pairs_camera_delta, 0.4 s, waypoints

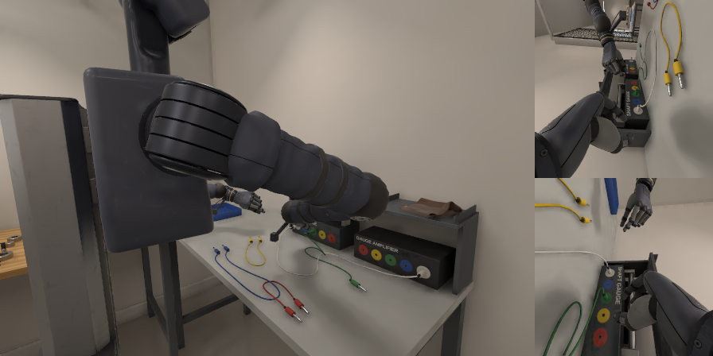R 147 181 966, 63 53 57, -43 -37 82, 12, tips 15 28 125, 15 66 125, 6 43 74, -10 40 66, -21 39 59. L -33 157 1167, 76 54 36, -53 20 82, 12, tips 15 -28 125, 15 -67 125, 6 -44 74, -10 -41 66, -21 -39 60. Base. Camera 432, -2 -99 -15

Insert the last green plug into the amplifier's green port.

R: position x=+19 y=+8 z=-90 rotation rx=-6.3 ry=+24.4 rz=+5.5 grip=-1 thumb thumb_x=+0 thumb_y=+0 thumb_z=+0 index index_x=+0 index_y=-1 index_z=-1 middle middle_x=+0 middle_y=+1 middle_z=+0 ring ring_x=+0 ring_y=+0 ring_z=+0 little little_x=+0 little_y=+0 little_z=+0 | L: position x=+0 y=+0 z=+0 grip=-1 thumb thumb_x=+0 thumb_y=+0 thumb_z=+0 index index_x=+0 index_y=+0 index_z=+0 middle middle_x=+0 middle_y=+0 middle_z=+0 ring ring_x=+0 ring_y=+0 ring_z=+0 little little_x=+0 little_y=+0 little_z=+0
